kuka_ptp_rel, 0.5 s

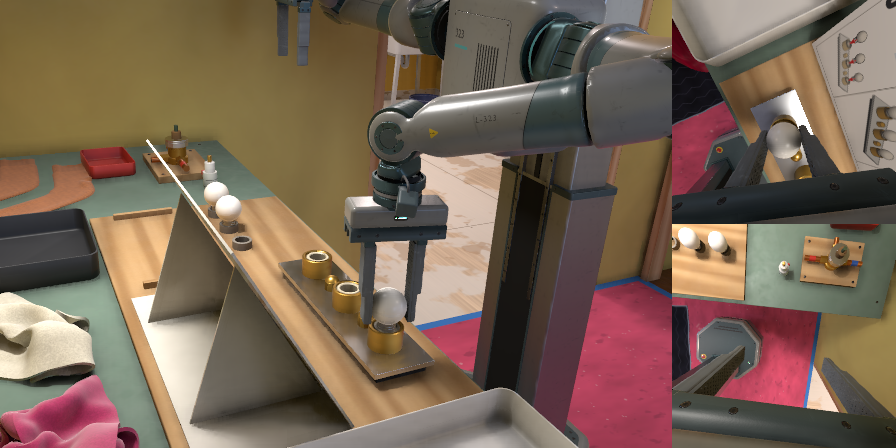R joints 63 87 -29 133 -67 115 -130, 335 -457 303, 0 0 -100, 0 -100 0, 128. L joints 108 66 -121 121 88 -74 -49, 486 379 89, 0 0 -100, 98 -22 0, 50. Torso joints 704. Base. Camera 894 1105 567, -37 -84 -39, -92 39 4

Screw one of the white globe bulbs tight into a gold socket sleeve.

R: PTP_REL {A1 0.14, A2 0.30, A3 -0.60, A4 0.14, A5 -0.21, A6 -0.48, A7 -0.23}
L: PTP_REL {A1 -0.96, A2 0.20, A3 1.03, A4 0.01, A5 -0.32, A6 -0.32, A7 -59.84}
L: GRIP(47.4)
SET_torso({t1 1.7})
